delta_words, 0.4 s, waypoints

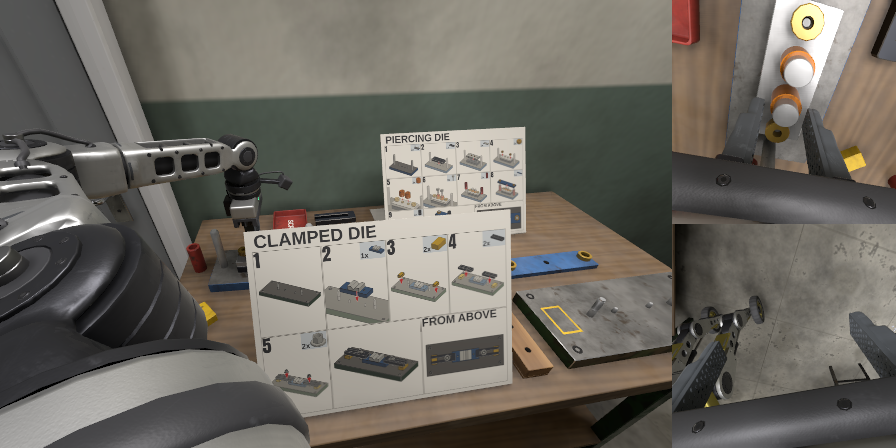R 493 151 -286, 0 100 0, 62 0 -79, 110. L -186 421 527, 1 100 -1, 12 -2 -99, 36. Base. Head 52 36. Camera 520, 0 58 81, 100 0 0

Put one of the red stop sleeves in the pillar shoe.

L left 1 up 52 cw 4 B500500500 E500500
